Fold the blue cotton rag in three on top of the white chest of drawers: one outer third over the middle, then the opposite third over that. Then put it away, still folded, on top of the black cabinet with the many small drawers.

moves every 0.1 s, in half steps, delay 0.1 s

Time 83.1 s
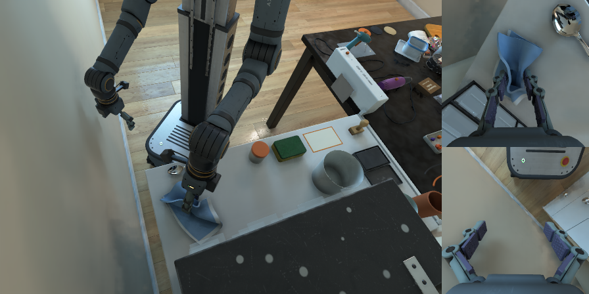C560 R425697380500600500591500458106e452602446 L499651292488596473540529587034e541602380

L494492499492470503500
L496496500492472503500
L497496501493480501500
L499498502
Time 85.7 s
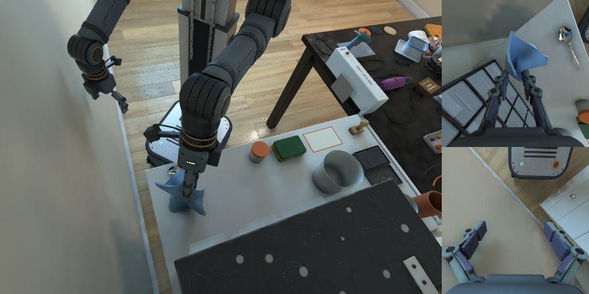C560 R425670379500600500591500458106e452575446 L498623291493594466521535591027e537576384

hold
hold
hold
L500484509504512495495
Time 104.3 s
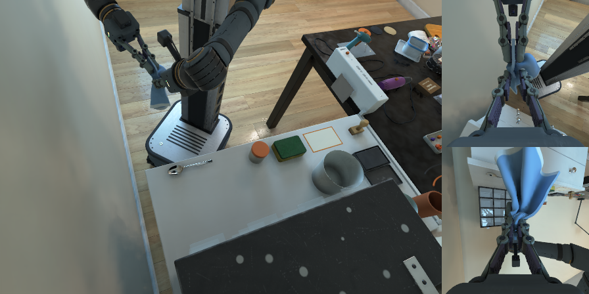C560 R467614373566534434571500571006e463562477 L474621366450571550571500571017e535575412

hold
hold
hold
hold
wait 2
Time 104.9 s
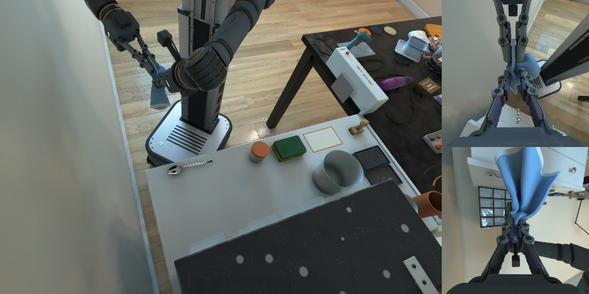C560 R467614373566534434571500571006e463562477 L474621366450571550571500571017e535575412

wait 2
L502498501500500500516
L503498499
L505496498500500500518
L507494494
L508494493
L509494491
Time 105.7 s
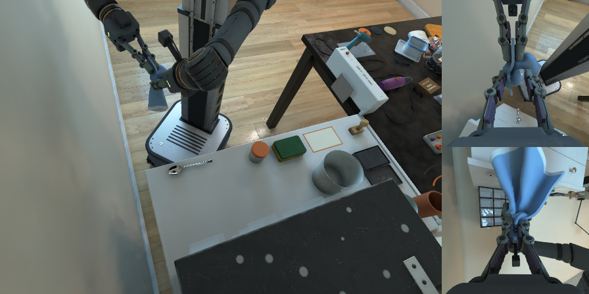C560 R467614373566534434571500571006e463562477 L475620366450571550571500571035e536575411

L510494492
L510492492
L510494492
L509492491
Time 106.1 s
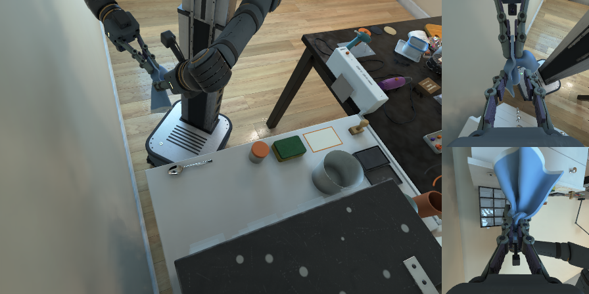C560 R467614373566534433571500571006e463562477 L477619364451571550571500571035e539575410

L509492491
L509492489
L509492489
L509492489
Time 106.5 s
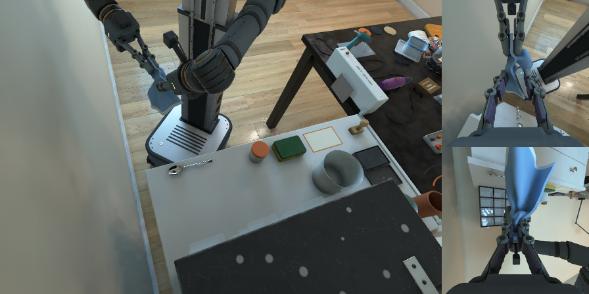C560 R467614372566534433571500570005e463562477 L478618363451571550571500570034e541575408

L509492489
L510492487
L510492487
L509492489
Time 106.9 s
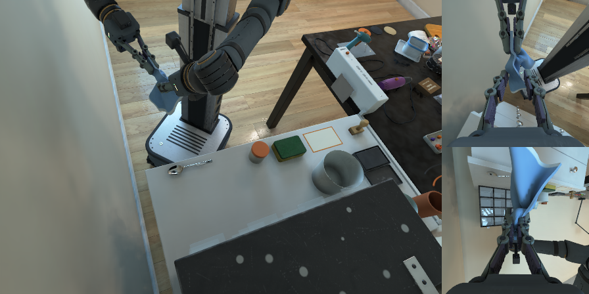C560 R467614372566534433571500570005e464562476 L480617361451571550571500570034e543575406

L511492490
R499500508500498500500 L512490488
L513490486
L510492487
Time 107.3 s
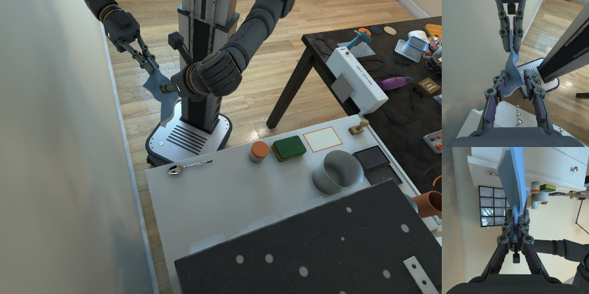C560 R467614372566534433571500570005e464562476 L481616360451571550571500570034e545575404

L509494491
hold
hold
hold
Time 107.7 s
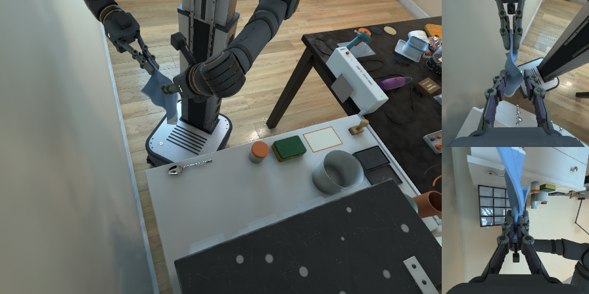C560 R467614372567533433571500571005e463562476 L483615359451571551571500570034e547575403

hold
hold
hold
hold
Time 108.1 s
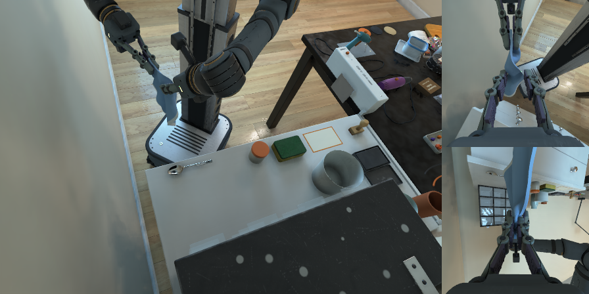C560 R467614372567533433571500571005e463562476 L483615359451571551571500570035e547575403

hold
hold
hold
hold
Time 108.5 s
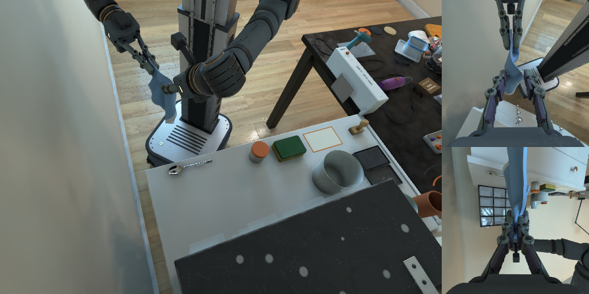C560 R467614372567533433571500571005e463562476 L483615359451571551571500570035e547575403

hold
hold
hold
hold
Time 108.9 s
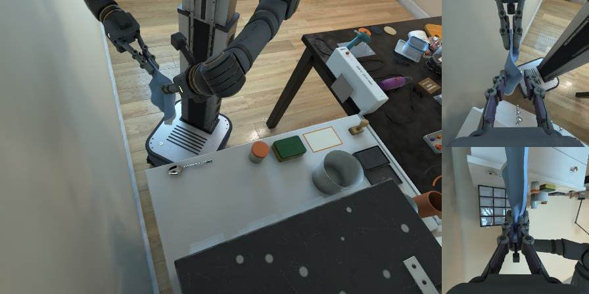C560 R467614372567533433571500571005e463562476 L483615359451571551571500570035e547575403

hold
hold
hold
hold
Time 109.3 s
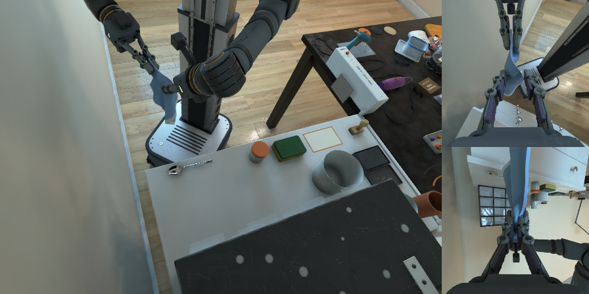C560 R467614372567533433571500571005e463562476 L483615359451571551571500570035e547575403

hold
hold
hold
hold
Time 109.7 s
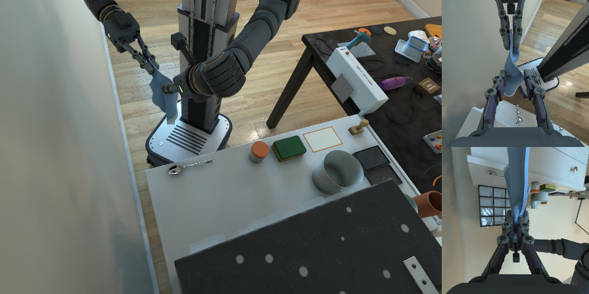C560 R467614372567533433571500571005e463562476 L483615359451571551571500570035e547575403

hold
hold
hold
hold
